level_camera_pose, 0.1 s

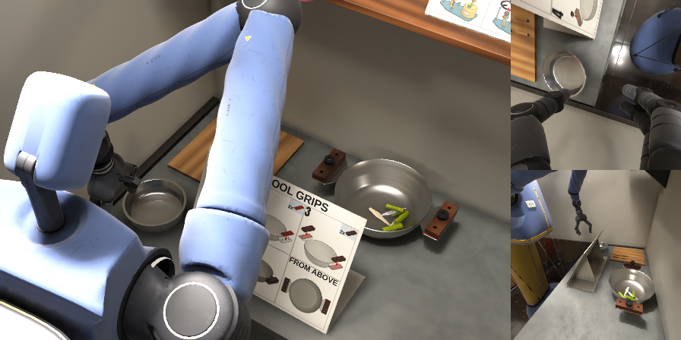R -337 1363 1162, 6 98 18, -39 19 -90, 89, tips 0 -57 177, 15 55 178, -15 55 178. Base. Camera 1549, -1 73 68, 100 1 0
R416841541506598518461519410089t500500500i500500500m500500500 B500500500

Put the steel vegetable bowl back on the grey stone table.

R415837538506598518461519410090t500499500i500501500
